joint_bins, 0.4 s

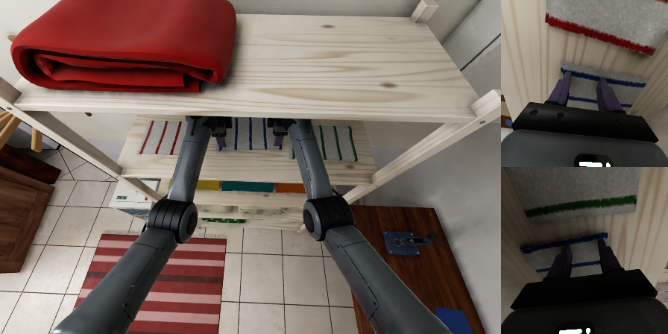R joints 51 -10 -4 52 -13 -105 -68, 666 -107 1273, 0 0 -100, -100 -1 0, 49. L joints 50 -10 -4 55 -14 -106 -66, 661 111 1273, 0 0 -100, 100 2 0, 49. Torso joints 766. Base. Head 0 63. Camera 223 0 1879, 46 0 -89, 0 -100 0

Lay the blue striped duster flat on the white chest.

128 128 127 122 127 133 127 133 126 129 128 126 128 132 128 133 128 128 128 128 128 128
